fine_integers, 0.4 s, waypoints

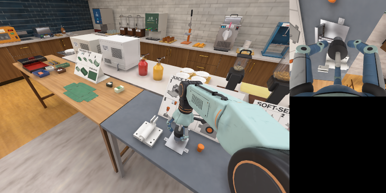R 438 409 120, 0 0 -100, -99 14 0, 58, tips 0 -37 146, 32 19 146, -32 18 147. Base. Camera 39 270 622, 58 56 -59, 69 -72 0
43782,40945,11989,20637,-23654,-55,5797,0,-3715,14625,3194,1871,14636,-3190,1830,14655,0,0,0

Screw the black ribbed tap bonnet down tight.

43777,40954,12096,24431,-19716,-31,5824,0,-3723,14622,3245,1887,14630,-3249,1876,14649,-14,-10,0
